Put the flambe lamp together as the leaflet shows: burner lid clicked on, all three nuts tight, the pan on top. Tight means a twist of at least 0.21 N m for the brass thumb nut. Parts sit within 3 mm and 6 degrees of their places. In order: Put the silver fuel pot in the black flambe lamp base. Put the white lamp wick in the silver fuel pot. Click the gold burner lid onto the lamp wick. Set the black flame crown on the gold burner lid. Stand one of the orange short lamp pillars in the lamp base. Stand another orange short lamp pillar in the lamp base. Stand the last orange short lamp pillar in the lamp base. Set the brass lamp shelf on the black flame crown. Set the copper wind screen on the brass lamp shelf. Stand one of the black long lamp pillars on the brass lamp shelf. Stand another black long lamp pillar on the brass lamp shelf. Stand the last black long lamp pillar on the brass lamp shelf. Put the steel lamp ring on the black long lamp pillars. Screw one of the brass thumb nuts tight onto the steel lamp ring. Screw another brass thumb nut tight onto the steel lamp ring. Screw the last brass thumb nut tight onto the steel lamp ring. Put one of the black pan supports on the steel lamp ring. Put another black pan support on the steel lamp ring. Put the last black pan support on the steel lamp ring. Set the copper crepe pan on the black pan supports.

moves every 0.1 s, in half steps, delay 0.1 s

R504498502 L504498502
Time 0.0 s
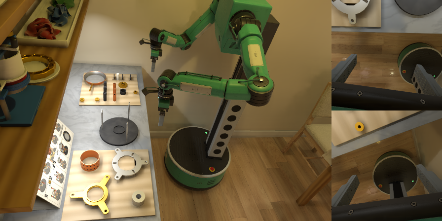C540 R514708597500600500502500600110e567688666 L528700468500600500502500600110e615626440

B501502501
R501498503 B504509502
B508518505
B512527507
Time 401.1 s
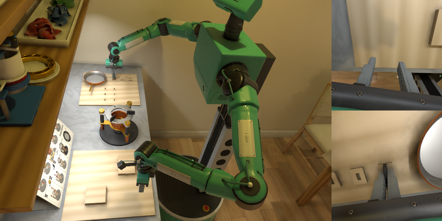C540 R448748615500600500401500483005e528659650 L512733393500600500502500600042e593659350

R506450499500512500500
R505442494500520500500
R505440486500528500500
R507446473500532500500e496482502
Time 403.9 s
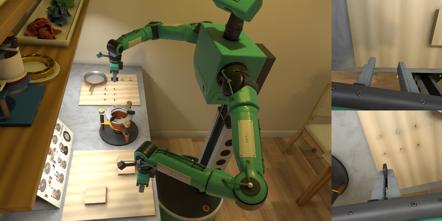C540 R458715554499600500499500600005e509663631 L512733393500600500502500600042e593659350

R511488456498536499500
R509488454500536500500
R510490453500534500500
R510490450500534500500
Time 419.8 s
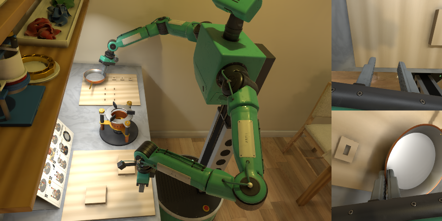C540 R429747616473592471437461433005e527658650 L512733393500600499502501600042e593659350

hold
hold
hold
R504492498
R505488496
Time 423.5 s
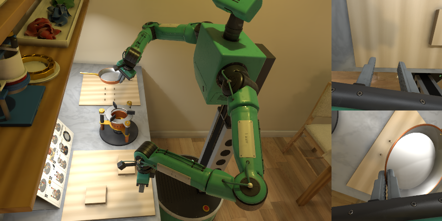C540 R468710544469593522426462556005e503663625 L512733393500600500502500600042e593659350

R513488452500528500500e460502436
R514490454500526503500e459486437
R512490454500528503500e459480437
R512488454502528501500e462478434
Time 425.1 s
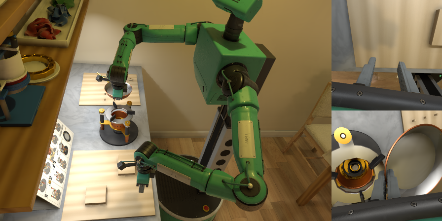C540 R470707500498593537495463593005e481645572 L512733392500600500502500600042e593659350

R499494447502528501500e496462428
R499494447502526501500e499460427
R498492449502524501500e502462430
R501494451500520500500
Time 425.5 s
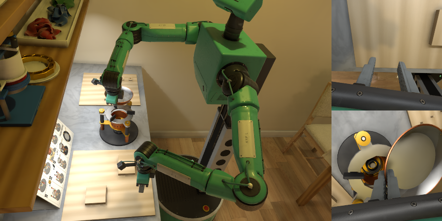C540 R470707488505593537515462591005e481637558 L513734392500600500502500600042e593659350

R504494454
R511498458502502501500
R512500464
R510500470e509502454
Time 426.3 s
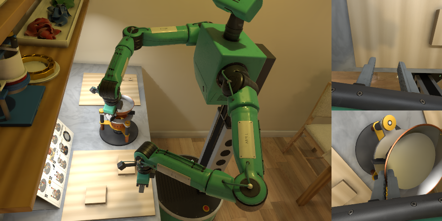C540 R472709474507593537519463591005e484639544 L512733393500600500502500600042e593659350

R503506500
R502504501503500500500
hold
R503498502503500500500
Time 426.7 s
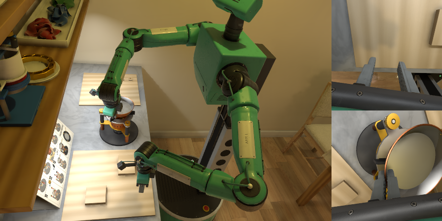C540 R471710473507593537519462591005e484640543 L512733392500600500502500600042e593659350

hold
R503496502503500500500
hold
R502496504
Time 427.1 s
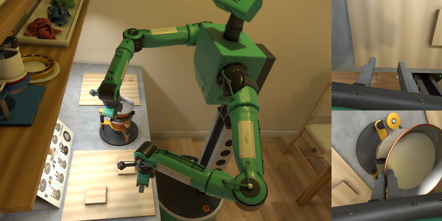C540 R472710473507592538519462590005e484640543 L512733392500600500502500600042e593659350

R502498504
hold
R505500504
R505500504503500500500
R504500505
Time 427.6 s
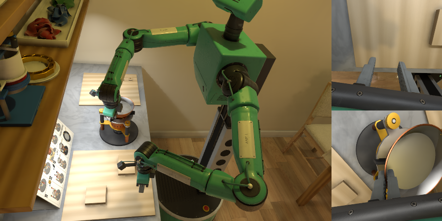C540 R472711473507592538519462590005e484641543 L512733392500600500502500600042e593659350

R502500504
R502500504501500498500
R503500502
hold
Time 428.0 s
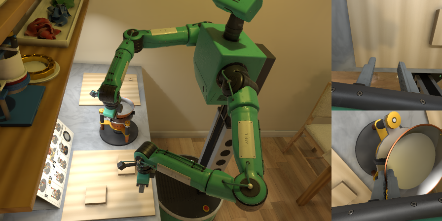C540 R472712474508592538518461590005e485641543 L512733392500600500502500600042e593659350

R503498502
hold
hold
hold
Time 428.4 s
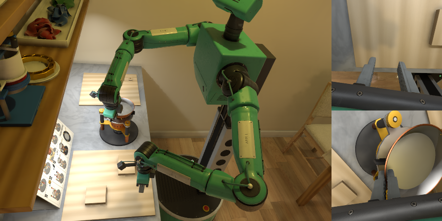C540 R472712473508592538518461590005e485642543 L512733392500600500502500600042e593659350

hold
R502496504
R502496507
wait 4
R500496503
hold
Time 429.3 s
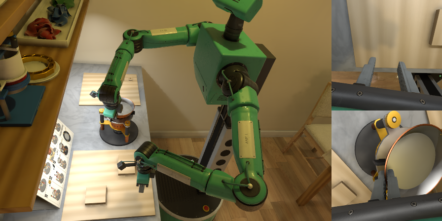C540 R472712474508592538518461590005e484642543 L512733392500600500502500600042e593659350

hold
R502496504
R502496504502500501500
hold
hold
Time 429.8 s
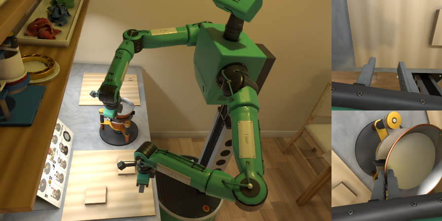C540 R472713474507592538519461590005e484641543 L512733392500600500502500600042e593659350

hold
R502496501
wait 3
R502498504500500500514
R502498504500500500511
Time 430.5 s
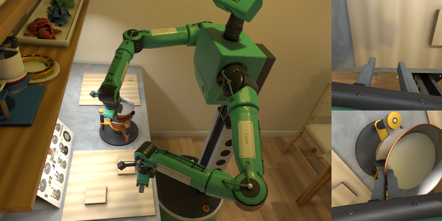C540 R472713474507592538519462590005e484642543 L512733392500600500502500600042e593659350

hold
R503500502
hold
hold
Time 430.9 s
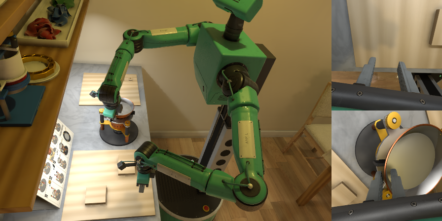C540 R472713474507592538519461590016e484642543 L512733392500600500502500600042e593659350

hold
R502492501
R501488498
R501482496
R501478496
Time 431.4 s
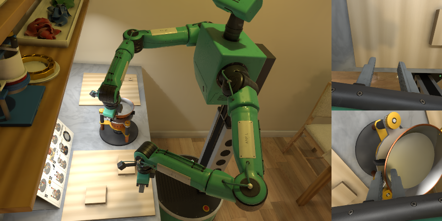C540 R472711473507592538519461590016e485641542 L512733393500600500502500600042e593659350

R502476494
R502476494e502484487
R500474493
R499468492500500500529
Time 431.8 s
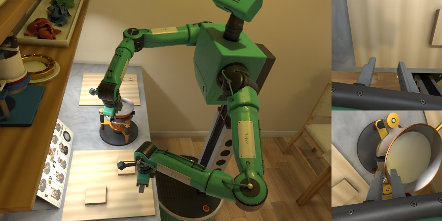C540 R471706472507592538519461590016e485637541 L512733392500600500502500600042e593659350

R499458492
R502452497
R515458521497498500500e492456521
R526470546494498501500e486452549
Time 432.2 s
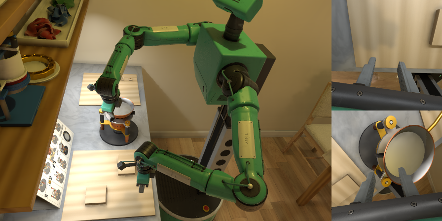C540 R472698470507592538518462590045e484631542 L512734392500600500502500600042e593659350

R533482567492496501500
R537492577490494500500
R538494580490492500500
R539496579488492499500e494492592
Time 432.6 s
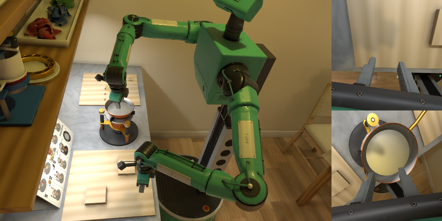C540 R478695484505595532515468593045e481627561 L513733393500600500502500600042e593659350

R540498577487492500500
R539498576487492500500
R532500578486492499500
R525506583486490499500
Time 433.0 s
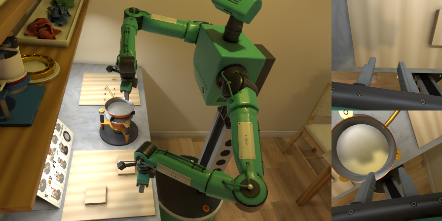C540 R487694502502598521508479597045e481626583 L513733392500600500502500600042e593660350

R519508586487490500500
R514508585487492500500
R509508586487492500500
R507508585487490500500
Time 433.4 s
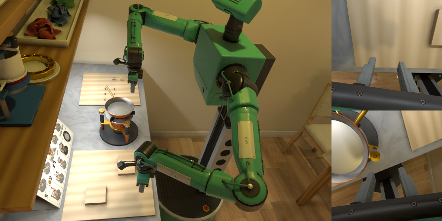C540 R490696519501599512502488599045e488629607 L512733393500600500502500600042e593660350

R505510584488492499500
R504510585490492500500
R506510586490494500500
R507510585492494501500
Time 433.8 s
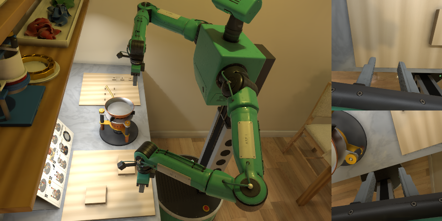C540 R490698537500600503495497600045e501632630 L512733393500600500502500600042e593660350

R508510583
R508508580
R505508574500500500500e560494557
R504508568
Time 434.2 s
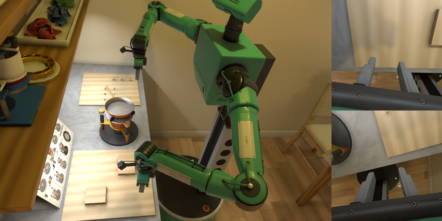C540 R492701555499600500493500600045e515632646 L513733393500600500502500600042e593660350

R503506560
R504506552
R503504542
R505502531
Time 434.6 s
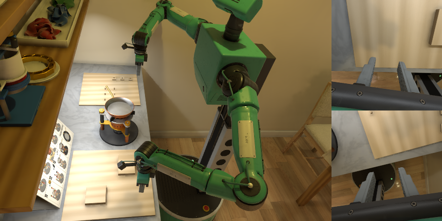C540 R492702567499600500493500600045e526632654 L512733393500600500502500600042e593659350

R505500521
R503500512
R502500507
hold
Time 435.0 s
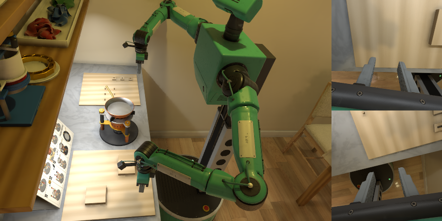C540 R492703571499600500493500600045e529633655 L512733393500600500502500600042e593659350

hold
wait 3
R501500498
hold
R501500498
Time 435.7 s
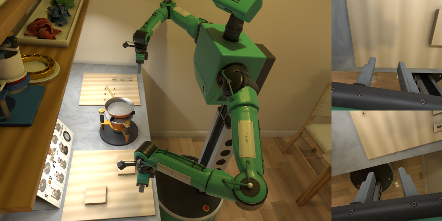C540 R492703571499600500493500600045e529633655 L512733393500600500502500600042e593659350

hold
R503498500
hold
hold
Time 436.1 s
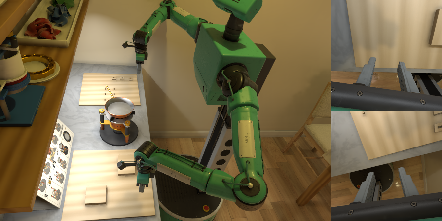C540 R492703571499600500493500600045e529633655 L512733393500600500502500600042e593659350

hold
hold
hold
hold
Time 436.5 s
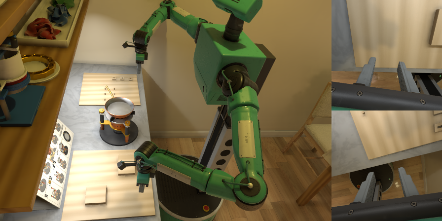C540 R492703571499600500493500600045e529633655 L512733393500600500502500600042e593659350

hold
hold
hold
hold
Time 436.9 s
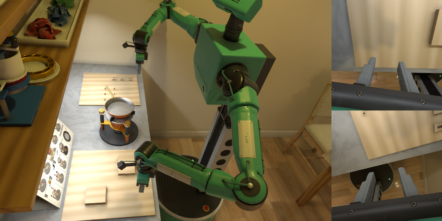C540 R492703571499600500493500600045e529633655 L512733393500600500502500600042e593659350

done
